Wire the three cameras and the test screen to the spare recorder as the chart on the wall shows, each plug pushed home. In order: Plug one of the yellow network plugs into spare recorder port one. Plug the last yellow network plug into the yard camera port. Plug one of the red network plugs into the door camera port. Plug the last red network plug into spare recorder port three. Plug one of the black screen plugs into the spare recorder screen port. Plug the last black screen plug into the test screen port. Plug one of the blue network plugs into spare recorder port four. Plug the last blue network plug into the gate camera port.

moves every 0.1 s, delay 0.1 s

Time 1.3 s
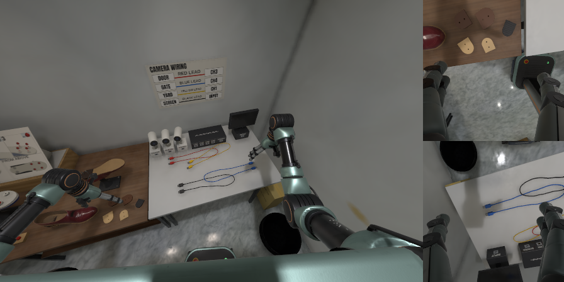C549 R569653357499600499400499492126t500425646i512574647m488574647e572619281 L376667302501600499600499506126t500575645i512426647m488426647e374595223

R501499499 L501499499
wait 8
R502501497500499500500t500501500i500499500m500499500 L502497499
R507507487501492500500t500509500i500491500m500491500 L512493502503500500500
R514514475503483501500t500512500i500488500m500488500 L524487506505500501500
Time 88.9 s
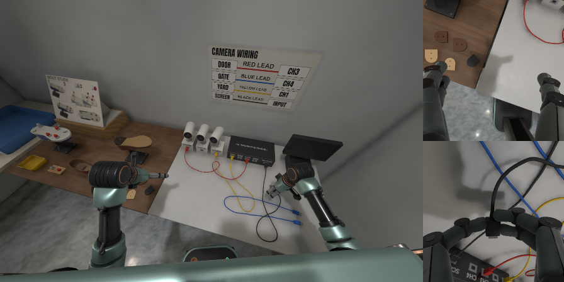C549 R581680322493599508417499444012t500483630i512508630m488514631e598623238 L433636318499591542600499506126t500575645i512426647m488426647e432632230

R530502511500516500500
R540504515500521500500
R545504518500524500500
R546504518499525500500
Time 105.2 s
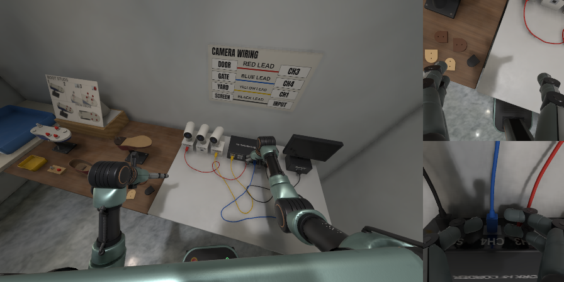C549 R565684365501599513401499517029t500476630i512522631m488522630e565622277 L433636318499591542600499506126t500575645i512426647m488426647e432632229

R501473468500507500500t500501499m500499500
R507477455500515500500
R516487448500524499500
R525496446500530499500
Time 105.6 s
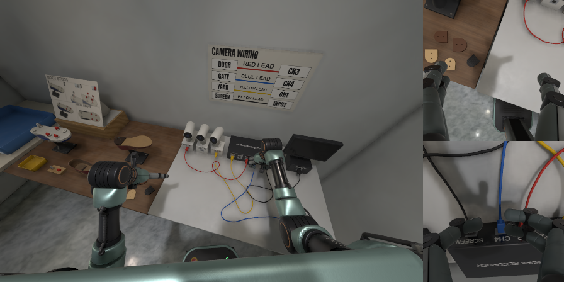C549 R568675349504599514407499536027t500477629i512522630m488522630e569628262 L433636318499591542600499506126t500575645i512426647m488426647e432632229

R529503447501534499500
R528505447501535500500
R528505448500536499500
R529505448500536499500
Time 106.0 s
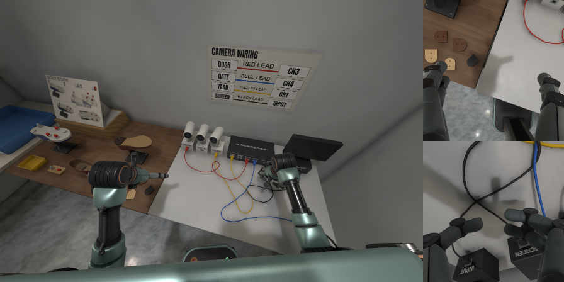C549 R580677327511599511435499576027t500477629i512522630m488522630e582629243 L433636318499591542600499506126t500575645i512426647m488426647e431632230

R529507449500535499500
R530509448500536499500
R531509448500536499500
R530509450500534499500
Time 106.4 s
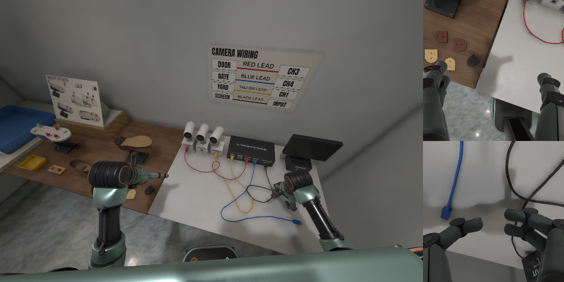C549 R592680306517598504479499598027t500477629i512522630m488522630e599621227 L433636318499591542600499506126t500575645i512426647m488426647e431632230

R526508455500530499500
R521507463500525499500
R514505474500518500500
R509503483500513500500
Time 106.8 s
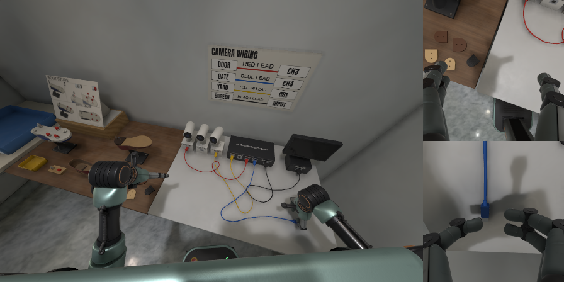C549 R602683290519598498515499599027t500477629i512522630m488522630e614607219 L433636318499591542600499506126t500575645i512426647m488426647e431632230

R504500492
hold
hold
hold
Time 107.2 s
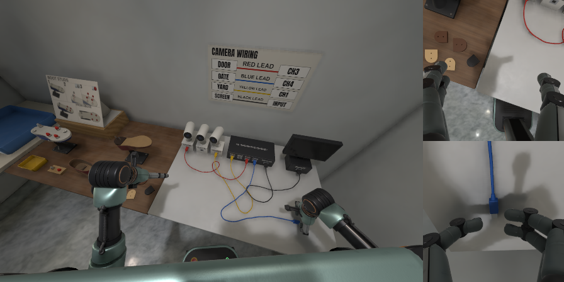C549 R603684288518598497521499598027t500477629i512522630m488522630e616605219 L433636318499591542600499506126t500575645i512426647m488426647e431632230

R499507500
R498515501
R498519501
R498519500
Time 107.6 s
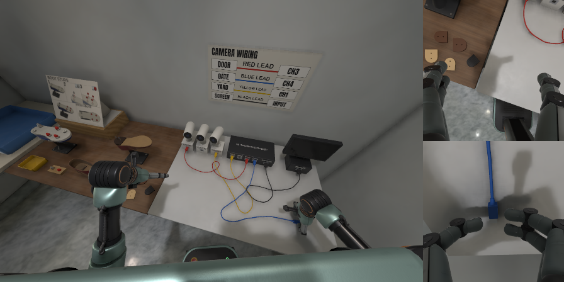C549 R602689289518598497521499598027t500477629i512522630m488522630e611610218 L433636318499591542600499506126t500575645i512426647m488426647e431632230

R498517500501499500500
R498513499
R500509499
R500506499
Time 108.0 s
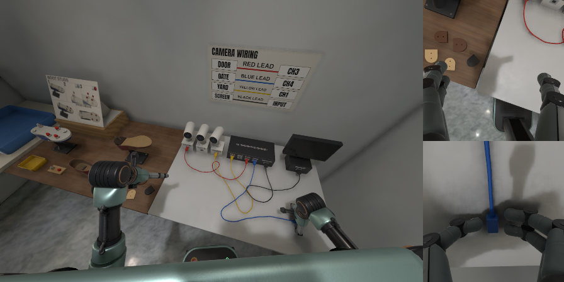C549 R602695289518598498520499598027t500477629i512522630m488522630e606614217 L433636318499591542600499506126t500575645i512426647m488426647e432632230

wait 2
Ri500500501
R500500499
Rt500504500i500497501m500496500
Rt500505500i500496501m500495500
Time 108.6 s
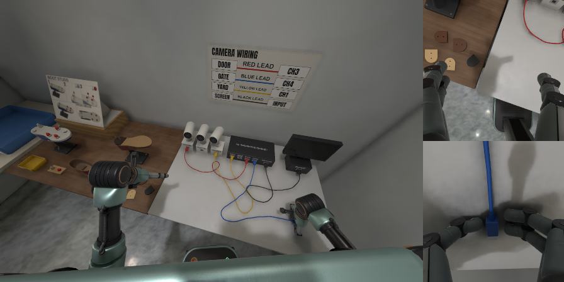C549 R602696289518598498520498598026t500478629i512521630m488521630e605614217 L433636318499591542600499506126t500575645i512426647m488426647e432632230

Ri500496501m500495500
Rt500503500i500496501m500495500
Rt500502500i500496501m500495500
Rt500503500i500496501m500495500
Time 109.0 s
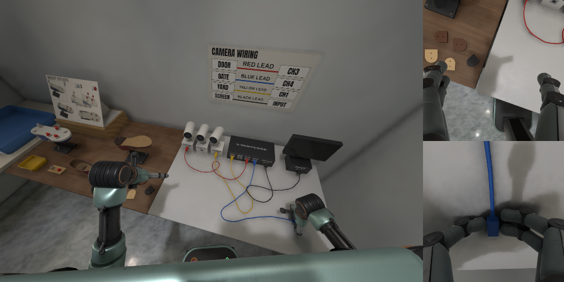C549 R602696289518598498520498598015t500483629i512516630m488515630e605614217 L433636318499591542600499506126t500575645i512426647m488426647e432632230

Rt500503500i500496501m500495500
Rt500499500i500496501m500501500
R500501498t500498500i500496501m500501500
Ri500495501
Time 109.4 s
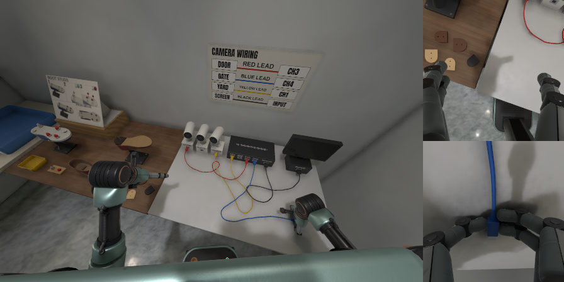C549 R602696289518598498520498598013t500483630i512511630m488514631e606614217 L433636318499591542600499506126t500575645i512426647m488426647e432632230

hold
Ri500499501
Rt500507497i500498499m500495498
Rt500512493i500494496m500491495
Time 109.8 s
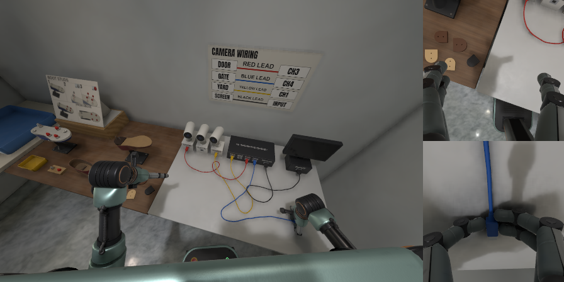C549 R602696289518598498520498598011t500483629i512509630m488513631e606614217 L433636318499591542600499506126t500575645i512426647m488426647e432632230

Rt500515491i500490494m500488493
hold
hold
Rt500513493
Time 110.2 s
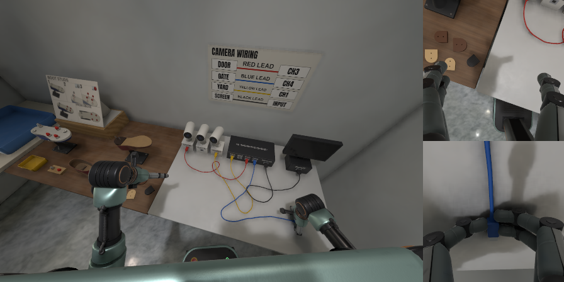C549 R602696289518598498520498598008t500485629i512508629m488513630e605614217 L433636318499591542600499506126t500575645i512426647m488426647e432632230

hold
R500498499
R499489500
R498479505500499500500t500512493i500491496m500489495
R491469518500494500500t500510495i500493497m500492496
R483463533500487500500
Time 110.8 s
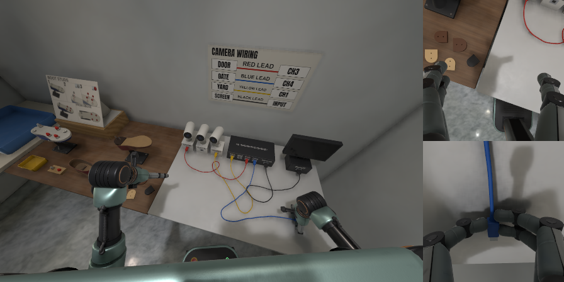C549 R601689292518598498516499599008t500485629i512508630m488513630e608613219 L433636318499591542600499506126t500575645i512426647m488426647e431632230

R477468545500482500500m500491496
R474477550500480500500
R475488547500481501500
R479496537500485500500
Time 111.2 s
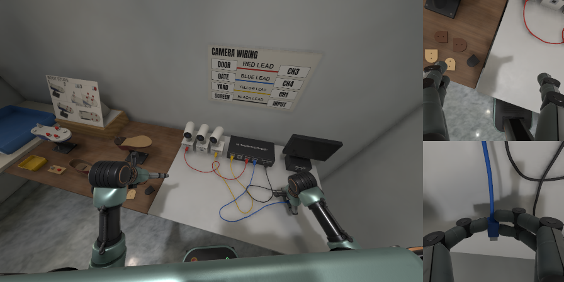C549 R591679311517598503490499600008t500485629i512509630m488513630e595624232 L433636318499591542600499506126t500575645i512426647m488426647e432632230

R486500526500489500500
R491501516500492500500
R496500507
hold
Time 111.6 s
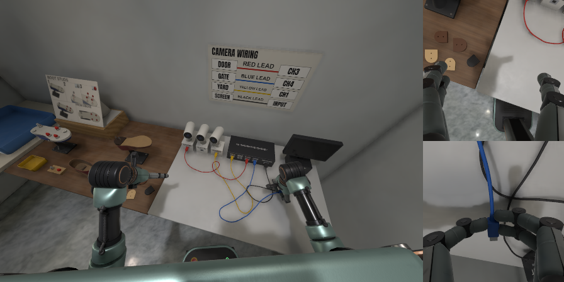C549 R587679320517599505478499598008t500485629i512509630m488513630e587628239 L433636318499591542600499506126t500575645i512426647m488426647e432632230

hold
B500500501
B500501508
B501502521
B503503537
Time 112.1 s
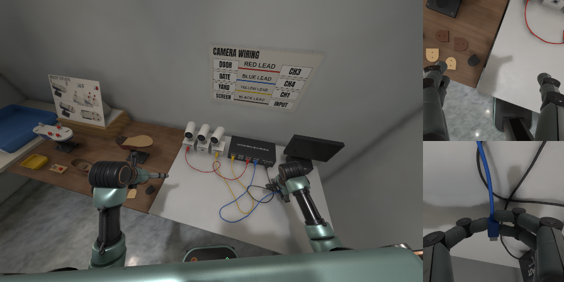C549 R586679320516599505478499598008t500485629i512509630m488513630e586627239 L432636318498591542600499506126t500575645i512426647m488426647e431632230

R499499500 B504504551
B505505563
B505506571
B506506576
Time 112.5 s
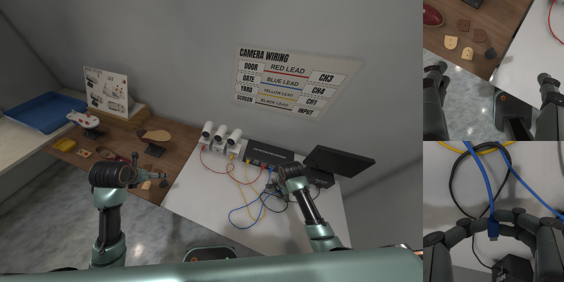C549 R587680320517598505478499598008t500485629i512509630m488513630e587627239 L433636318499591542600499506126t500575645i512426647m488426647e431632230

B505506575
B505506571
B504505564
B504504555
